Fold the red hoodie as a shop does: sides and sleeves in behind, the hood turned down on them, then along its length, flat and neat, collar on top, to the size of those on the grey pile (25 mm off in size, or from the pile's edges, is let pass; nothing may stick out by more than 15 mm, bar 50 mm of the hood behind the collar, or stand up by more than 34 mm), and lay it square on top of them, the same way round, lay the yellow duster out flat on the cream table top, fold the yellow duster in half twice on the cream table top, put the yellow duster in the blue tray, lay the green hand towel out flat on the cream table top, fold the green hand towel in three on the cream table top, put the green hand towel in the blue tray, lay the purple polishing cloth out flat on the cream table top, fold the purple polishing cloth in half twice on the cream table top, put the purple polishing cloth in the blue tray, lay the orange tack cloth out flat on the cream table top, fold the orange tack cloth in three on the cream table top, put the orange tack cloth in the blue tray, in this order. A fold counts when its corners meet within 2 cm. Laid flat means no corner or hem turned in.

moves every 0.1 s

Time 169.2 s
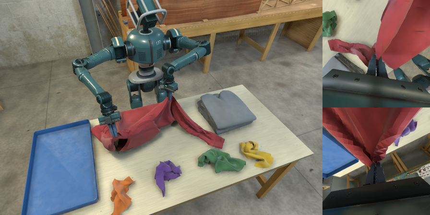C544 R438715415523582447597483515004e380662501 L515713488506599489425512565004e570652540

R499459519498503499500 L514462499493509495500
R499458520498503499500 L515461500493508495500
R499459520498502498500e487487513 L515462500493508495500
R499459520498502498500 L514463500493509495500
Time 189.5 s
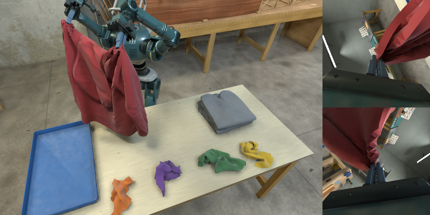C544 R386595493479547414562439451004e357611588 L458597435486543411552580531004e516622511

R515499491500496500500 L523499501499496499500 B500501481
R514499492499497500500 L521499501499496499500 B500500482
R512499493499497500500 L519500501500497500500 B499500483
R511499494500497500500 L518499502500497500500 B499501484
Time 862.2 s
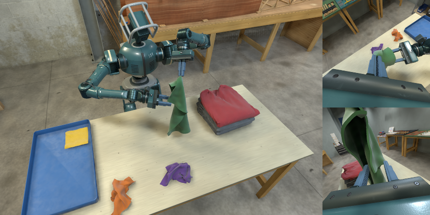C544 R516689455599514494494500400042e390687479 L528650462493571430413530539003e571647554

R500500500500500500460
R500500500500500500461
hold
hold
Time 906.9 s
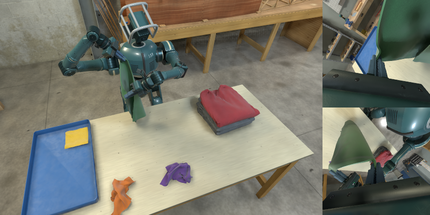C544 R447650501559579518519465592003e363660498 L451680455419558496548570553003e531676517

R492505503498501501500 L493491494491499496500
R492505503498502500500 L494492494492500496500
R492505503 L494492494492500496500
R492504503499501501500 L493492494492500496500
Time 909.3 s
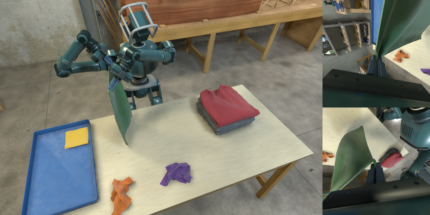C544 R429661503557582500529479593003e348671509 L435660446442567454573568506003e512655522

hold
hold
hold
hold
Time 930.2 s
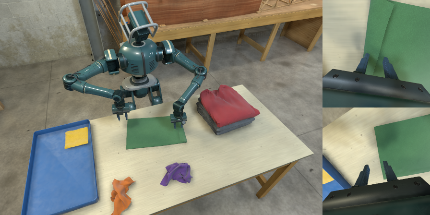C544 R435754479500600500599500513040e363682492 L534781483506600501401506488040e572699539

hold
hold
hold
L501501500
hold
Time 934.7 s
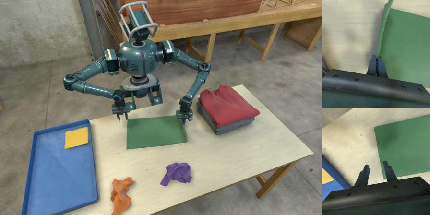C544 R435754479500600500599500513040e363682492 L542771484497600500401497488004e578695546

L510481501499500509500
L511483501499500509500
L514495501499500507500
L516508501500500505500
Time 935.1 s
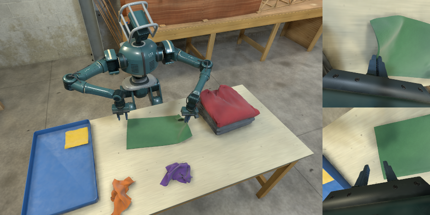C544 R435754479500600500599500513040e363682492 L548767485485599498402485488004e583694553

L517515502500500505500
L516514501499500504500
L513514501
L511514501500500501500
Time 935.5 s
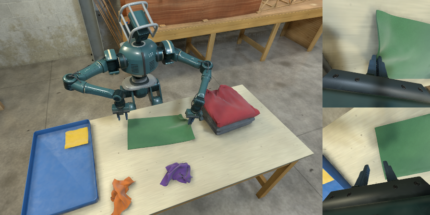C544 R435754479500600500599500513040e363682492 L554773485480598498403480488004e584698556

L509515501
L509513501
L505508501
hold
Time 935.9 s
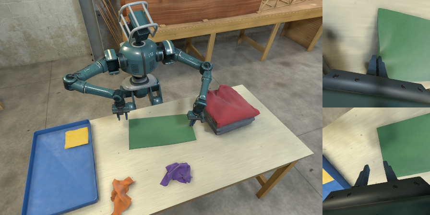C544 R435754479500600500599500513040e363682492 L557778486480598498403479488004e584700557

hold
hold
hold
L501507500
L502513500
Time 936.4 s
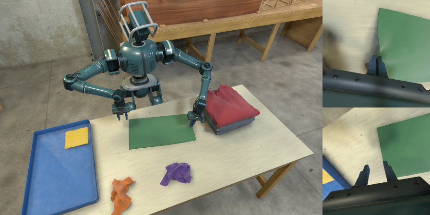C544 R435754479500600500599500513040e363682492 L557779486480598498403480488004e584701556

L501511501
hold
hold
hold
L503499500500500499521
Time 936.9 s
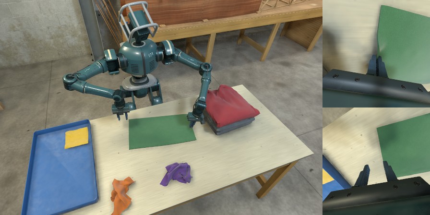C544 R435754479500600500599500513040e363682492 L558782486480598498403480488004e583702556

L505498500500501498500
L505499500500501497500
L505499500500500497500
L505499501500500497500
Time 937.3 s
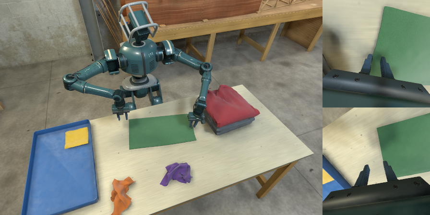C544 R435754479500600500599500513040e363682492 L560781486483599498402483489025e584701556

L505498501500500497510
L503492501501500497500
L501485500501500497500
L501482500500500497500
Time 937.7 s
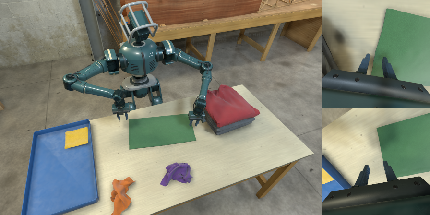C544 R435754479500600500599500513040e363682492 L561778486488599499401488489035e584699556

L501481501500500497510
L498475501500500497500e502485499
L494470500
L492467500501500499500
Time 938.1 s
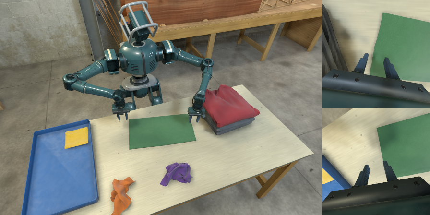C544 R435754479500600500599500513040e363682492 L560767486492600499401492489045e585693557

L493470500
L496482500
L499494500500500500500
hold
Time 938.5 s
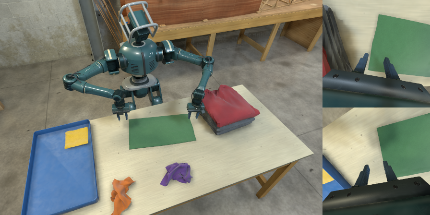C544 R435754479500600500599500513040e363682492 L558758486493600499401493489045e586690557

hold
L500513500500499500505
L501525501500499499500
L501529502
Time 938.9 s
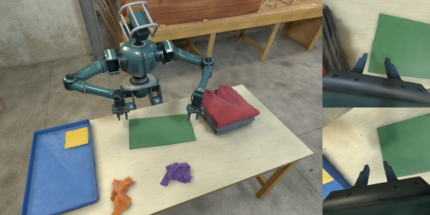C544 R435754479500600500599500513040e363682492 L558764487493600499401493488050e585692557

L502528502500499499500
L502527503
L501527502500499500500
L501529501500499500500
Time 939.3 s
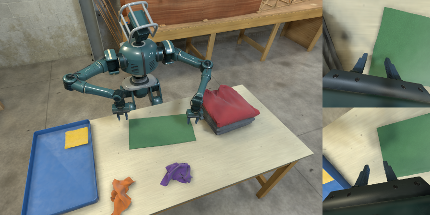C544 R435754479500600500599500513040e363682492 L559776488494600500401494486050e584697556

L500529500
L500519500
hold
L500500500
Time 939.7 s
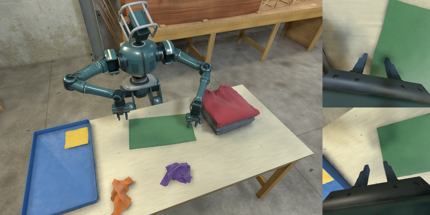C544 R435754479500600500599500513040e363682492 L559784488494600500401494486050e583701555

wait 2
L500501500
L500502500
L500504500
hold
L500504500
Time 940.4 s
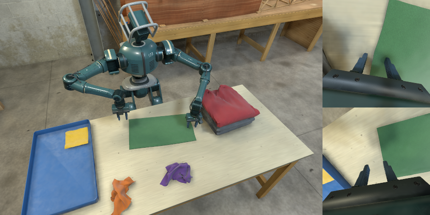C544 R435754480500600500599500513040e363682492 L559784488494600499401494486050e583701555

hold
hold
L500503500
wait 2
L499503500500500500495
L498503500
L497503500500500501494
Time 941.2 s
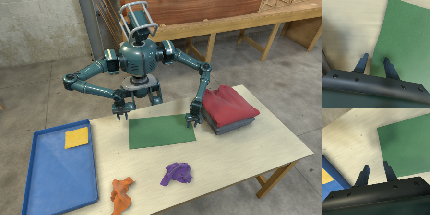C544 R435754479500600500599500513040e363682492 L559784488494600499401494486045e583701555

L497503500
L498503500500500500495
L496503500
L497503500500500501492
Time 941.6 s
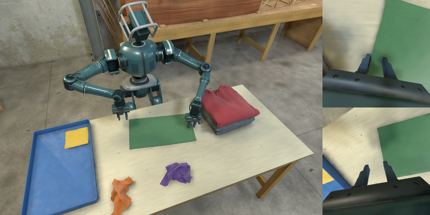C544 R435754479500600500599500513040e363682492 L558784487493600499401493486035e583701554

L497504500
L498504501500500500496
L497503500
L497504500501500500494
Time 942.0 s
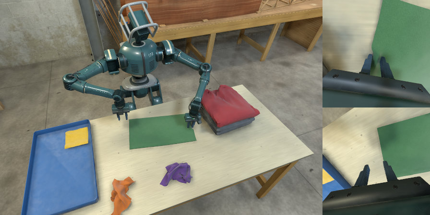C544 R435754479500600500599500513040e363682492 L556784487492600499401492486024e582702554

L497504500
L498504501500499500495
L497504501500499501500
L498504501500500501496
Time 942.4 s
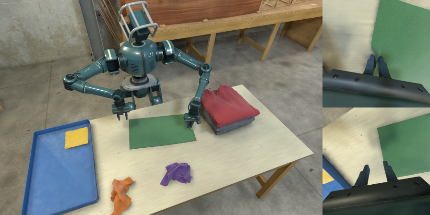C544 R435754479500600500599500513040e363682492 L555784487491600498401491486013e582702554

L497503501
L498504501501500500497
L497504501
L497504501
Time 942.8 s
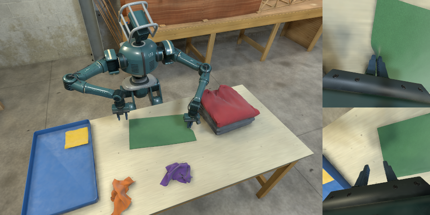C544 R435754480500600500599500513040e363682492 L554784487491600499401491486006e582702554

L498504501500500501500
L498504501
L498504501500500500490
hold
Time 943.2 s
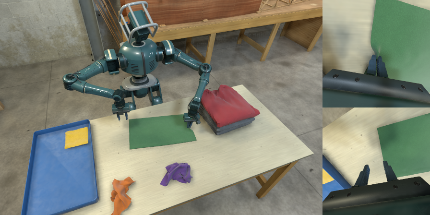C544 R435754480500600500599500513040e363682492 L554784487490600498401490486005e582702554

hold
L499503501
L499503501501500501500
hold
hold
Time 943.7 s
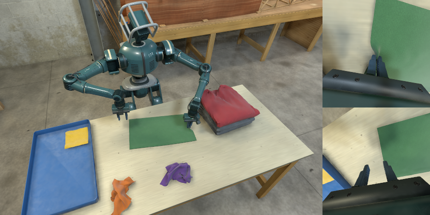C544 R435754479500600500599500513040e363682492 L553784487490599499402490486005e582702554

L498494501501500497500
L497484500501501494500
L497478499501501493500
L497479499501500494500
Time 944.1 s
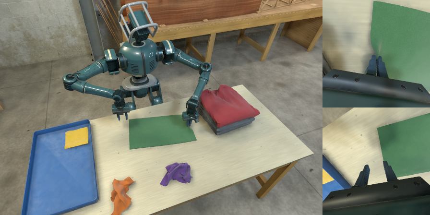C544 R435754479500600500599500513040e363682492 L552778487497600500401497487005e582699552

L499487499
hold
hold
L500500500500500499500
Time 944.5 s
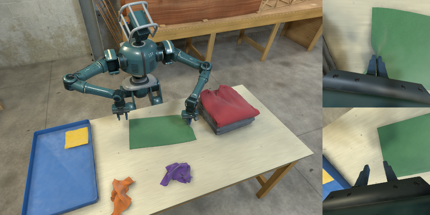C544 R435754479500600500599500513040e363682492 L552775486500600500401500487005e582697552

hold
hold
hold
L492489499500500498500
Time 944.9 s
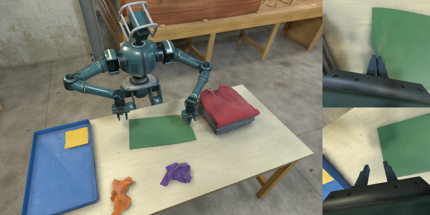C544 R435754479500600500599500513040e363682492 L552775486500600500401500487005e582697552

L485478499501500496500
L484473499501500495500
L485474498501499496500
L481477497501499495500
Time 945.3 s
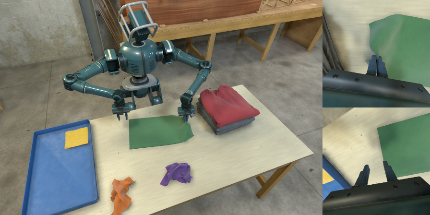C544 R435754479500600500599500513040e363682492 L545764485506600501401507486005e580692548

L478480497501500493500
L477481496501500493500
L477483497501500493500
L475487498501500493500
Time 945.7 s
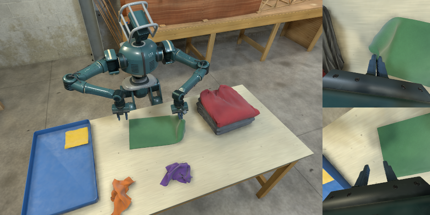C544 R435754479500600500599500513040e363682492 L537756484515599502402515486005e573688540

L473491497501500492500
L472493497502500492500e473492477
L472494497502500492500
L472499497501500493500
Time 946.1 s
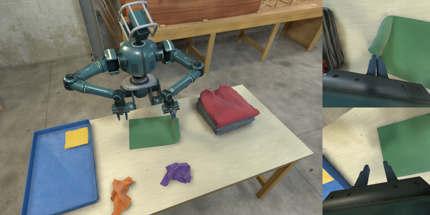C544 R435754479500600500599500513040e363682491 L525752483527596505405527486005e562685530

L471505498500501493500
L471507498500501493500
L472506497501500493500
L476509497501500495500
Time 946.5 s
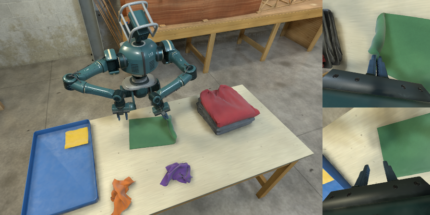C544 R435754479500600500599500513040e363682491 L510754481538592506409539487005e548686522

L479513498500500496500
L482515498500500497500
L483514497500500497500
L489508498
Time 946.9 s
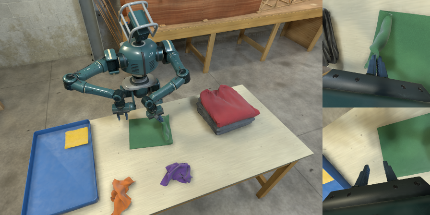C544 R435754479500600500599500513040e363682491 L502760480543590507411544488005e537691518

hold
hold
hold
hold
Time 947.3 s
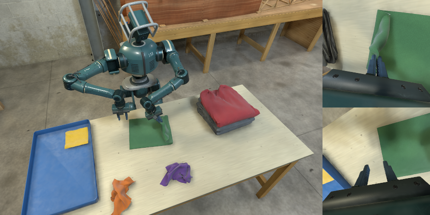C544 R435754479500600500599500513040e363682491 L501761480543590506411544487005e537691518

L496507499500500499500
L493515499500500498500
L492517499
L492516498500500498500
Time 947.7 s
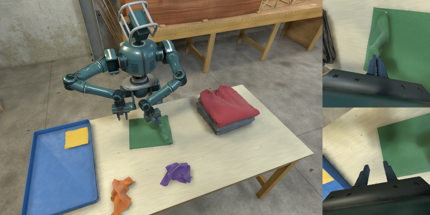C544 R435754479500600500599500513040e363682492 L498766479545589506412545487005e533694517

L492517498
L491518499500500499500
L491517499500500499500
L491517499
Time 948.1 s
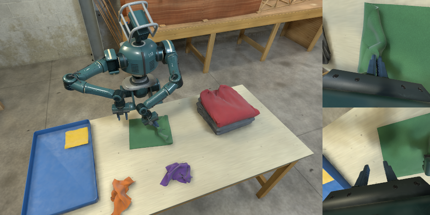C544 R435754479500600500599500513040e363682492 L494774479547588507413547487005e526699516

L492517499
L492516499
L494510499
hold
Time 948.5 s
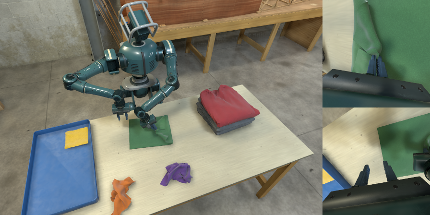C544 R435754479500600500599500513040e363682491 L491780478547588507413547487005e521703517

hold
hold
L499501500500500501519
L498501500500500503500
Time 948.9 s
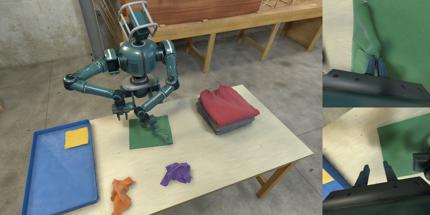C544 R435754479500600500599500513040e363682491 L491780478546589507412546487013e521703517

L498500499500500503500
L498499499500500503500
L497499499499500503500
L496499499499500504507
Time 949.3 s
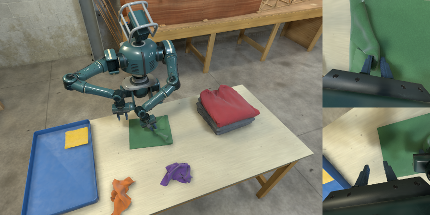C544 R435754479500600500599500513040e363682492 L490780478541591506410542487028e523703517

L494499499499500505500
L491499499499500506500
L490498499499500507500
L490498499500500508500
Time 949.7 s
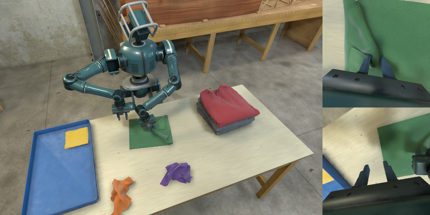C544 R435754479500600500599500513040e363682492 L486779477532595505406532487031e525703517

L489498499500500508500
L490496498499500508510
L500485495498500508500
L511473492499500509500
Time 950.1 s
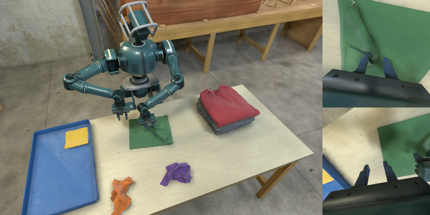C544 R435754479500600500599500513040e363682492 L484774475520598503403520486041e530701517

L515468491499500510500
L516468489499500510500
L518475487500500507500
L521482484500500504500
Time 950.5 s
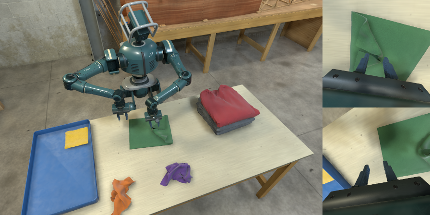C544 R435754479500600500599500513040e363682492 L492762470507600502401508486041e542695520

L522485482500500503500
L523486481500500503500
L523486481499500503500
L521487482499500502500
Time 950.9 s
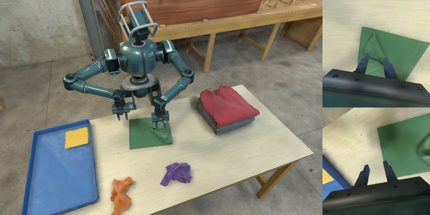C544 R435754479500600500599500513040e363682492 L502755462503600501401503486041e546693521

L521487482500500502500
L519487483500500502500
L512492489499500502500
hold
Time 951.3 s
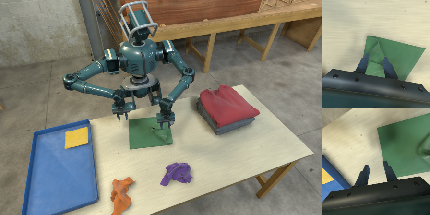C544 R435754479500600500599500513040e363682492 L509751456500600500401500486041e547691521

L500501500500500500500
hold
R502500500500501500504 L502500500
R514501501500505500500 L513497502500496500500
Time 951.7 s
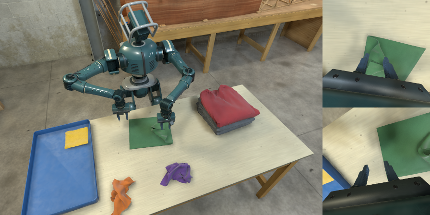C544 R436754479500600500599500511044e363682491 L510751457500600500401500486041e547691521

R526502501500509500500 L525495503500492500500
R531502501500510500500 L531495504500491500500
R531502502500510500500 L531495504500491500500
R530503502499511500500 L530495504500491499500
